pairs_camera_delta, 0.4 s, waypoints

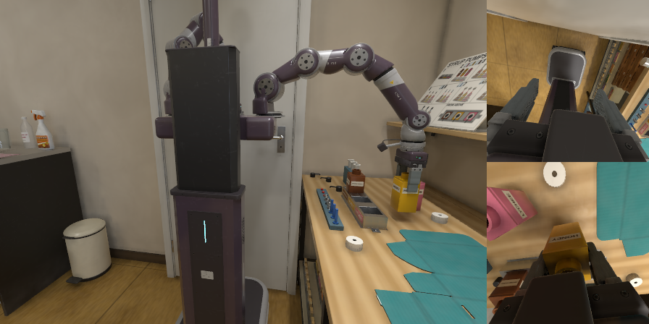R 567 80 783, 2 97 22, -13 23 -97, 62. L -60 -181 1178, 1 97 23, 98 4 -19, 94. Base. Camera 394, -1 -97 -23

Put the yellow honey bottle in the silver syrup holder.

R: position x=-74 y=-40 z=+50 rotation rx=+0.3 ry=-1.3 rz=+0.3 grip=-21 | L: position x=+0 y=+0 z=+1 rotation rx=-0.1 ry=+0.0 rz=-0.1 | base forward=+0 left=+0 turn_left=+0.0
